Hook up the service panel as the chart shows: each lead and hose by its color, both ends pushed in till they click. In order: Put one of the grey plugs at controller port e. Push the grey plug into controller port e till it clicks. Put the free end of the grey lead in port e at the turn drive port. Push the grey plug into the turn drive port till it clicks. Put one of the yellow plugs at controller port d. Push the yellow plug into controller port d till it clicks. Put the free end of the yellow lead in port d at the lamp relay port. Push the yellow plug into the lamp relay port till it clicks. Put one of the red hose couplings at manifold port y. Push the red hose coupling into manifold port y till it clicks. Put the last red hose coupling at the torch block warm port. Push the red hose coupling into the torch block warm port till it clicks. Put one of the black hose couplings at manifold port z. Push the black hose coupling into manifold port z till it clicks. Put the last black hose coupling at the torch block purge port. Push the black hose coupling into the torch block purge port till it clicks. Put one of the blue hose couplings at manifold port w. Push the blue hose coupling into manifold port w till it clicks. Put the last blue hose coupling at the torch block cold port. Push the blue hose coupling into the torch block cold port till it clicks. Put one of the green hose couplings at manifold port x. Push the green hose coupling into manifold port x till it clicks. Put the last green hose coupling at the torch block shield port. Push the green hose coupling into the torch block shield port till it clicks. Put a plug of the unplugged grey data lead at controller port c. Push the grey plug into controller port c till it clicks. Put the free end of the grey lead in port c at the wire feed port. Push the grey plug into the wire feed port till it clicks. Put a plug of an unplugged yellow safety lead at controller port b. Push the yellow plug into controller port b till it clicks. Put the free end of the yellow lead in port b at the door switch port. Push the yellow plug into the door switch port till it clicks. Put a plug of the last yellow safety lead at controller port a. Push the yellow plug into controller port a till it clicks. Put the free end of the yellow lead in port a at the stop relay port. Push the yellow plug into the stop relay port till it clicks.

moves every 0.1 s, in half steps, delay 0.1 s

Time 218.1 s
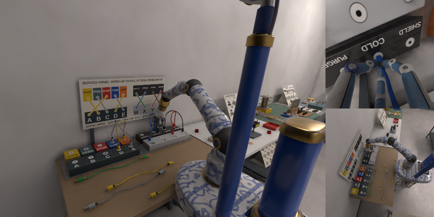C517 R493625551471596507407470522007t500488645i510509646m495507646e542536478

Re491512503
hold
Ri491492496m507492496
Rt500503498i490491495m508491495
R501532498t500504498i489490494m509491495
R499532497t500501500i492492497m506493497
R497532498m506493497
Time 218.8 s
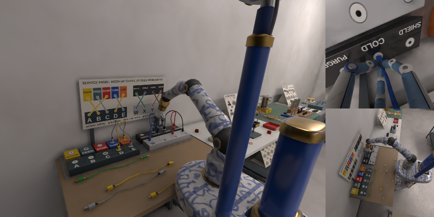C517 R493625550472596507407471522007t500488645i510509646m495507645e542536478

R497532501
R501532503t500502499i492493496
R503528502t500503498i491492495m508492496
R506522499t500504498i490491494m509492495
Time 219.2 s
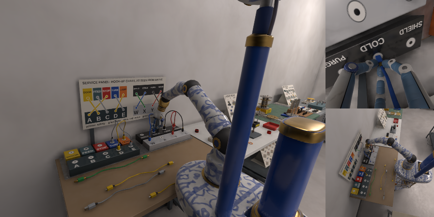C517 R493627551472596507407471522007t500487645i510508647m494507646e541537478

Rt500505498i489491494m510491494
R504522498t500506498i488490493m511490493
R502522497t500506497i487489492m512490492
Rt500507497i486489492m513489492
Ri485488491m514489491
Rt500508496i484488490m515488490
R504520498t500506497i486489492m512490492
R504512498t500502498i492493494m505493495
R504506498t500495501i502498498m494500499
